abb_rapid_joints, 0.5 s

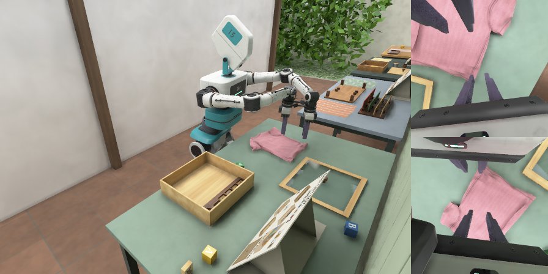R joints 96 4 -92 78 96 -90 60, 458 42 94, 0 0 -100, 25 -97 0, 40. L joints 102 15 -111 63 108 -79 -116, 574 110 61, 0 0 -100, -34 94 0, 32. Torso joints 291. Base. Camera 860 -1332 801, -52 70 -48, 81 59 -3
T_ROB_R: MoveAbsJ [96.5,3.7,-91.5,78.3,96.5,-90.4,60.1], vmax, fine, tool0;
T_ROB_R: g_MoveTo 40.3;
T_ROB_L: MoveAbsJ [101.6,15.0,-111.1,63.2,108.4,-79.5,-115.9], vmax, fine, tool0;
T_ROB_L: g_MoveTo 32.2;
Set_torso [290.5];
Set_base [0.0,0.0,0.0];

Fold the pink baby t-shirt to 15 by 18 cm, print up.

T_ROB_R: MoveAbsJ [96.5,-5.5,-91.8,76.4,96.6,-89.2,86.2], vmax, fine, tool0;
T_ROB_L: MoveAbsJ [101.5,15.3,-110.9,65.5,107.6,-79.0,-126.5], vmax, fine, tool0;
Set_torso [291.4];
